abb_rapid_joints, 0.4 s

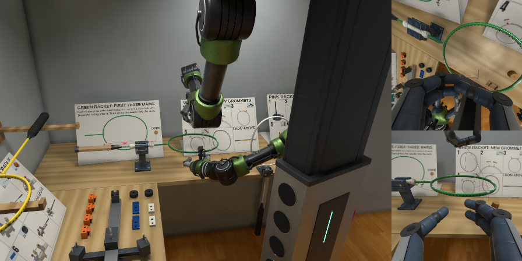R joints -71 0 66 -93 -46 -156, 416 99 910, 92 -30 -24, -28 -95 10, 29, tips 0 -24 145, 12 22 146, -12 22 146. L joints -20 23 83 20 -101 116, 561 53 1013, -6 33 -94, 0 -94 -33, 0, tips 0 4 128, 12 -3 129, -12 -3 130. Torso joints 777. Base. Camera -555 660 1561, 79 -45 -42, -49 -87 3
T_ROB_R: MoveAbsJ [-71.3,0.3,65.7,-93.1,-46.1,-155.8], vmax, fine, tool0;
T_ROB_R: g_MoveTo 28.8;
T_ROB_R: Set_thumb [0.0,-23.6,145.5];
T_ROB_R: Set_index [11.5,22.3,146.4];
T_ROB_R: Set_middle [-11.5,22.3,146.4];
T_ROB_L: MoveAbsJ [-19.7,23.3,82.8,20.5,-100.6,116.0], vmax, fine, tool0;
T_ROB_L: g_MoveTo 0.0;
T_ROB_L: Set_thumb [0.0,4.0,127.5];
T_ROB_L: Set_index [11.5,-3.4,129.4];
T_ROB_L: Set_middle [-11.5,-3.4,129.6];
Set_torso [777.0];
Set_base [0.0,0.0,0.0];

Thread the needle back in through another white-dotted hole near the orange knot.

T_ROB_R: g_MoveTo 28.7;
T_ROB_R: Set_thumb [0.0,-23.6,145.7];
T_ROB_R: Set_index [11.5,22.1,146.7];
T_ROB_R: Set_middle [-11.5,22.1,146.7];
T_ROB_L: Set_thumb [0.0,0.5,125.2];
T_ROB_L: Set_index [11.5,-0.8,127.9];
T_ROB_L: Set_middle [-11.5,0.1,128.0];
Set_base [-0.1,0.0,0.0];
